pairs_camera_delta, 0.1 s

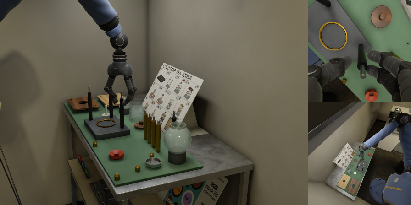R -149 -12 1561, -1 95 30, 96 9 -27, 27, tips 0 -25 177, 15 24 178, -15 24 178. Base. Camera 643, 1 -95 -31

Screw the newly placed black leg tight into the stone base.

position x=+0 y=+0 z=+0 rotation rx=+0.0 ry=+0.1 rz=+0.1 grip=-2 thumb thumb_x=+0 thumb_y=+3 thumb_z=+0 index index_x=+0 index_y=-3 index_z=+0 middle middle_x=+0 middle_y=-3 middle_z=+0 | base forward=+0 left=+0 turn_left=+0.0
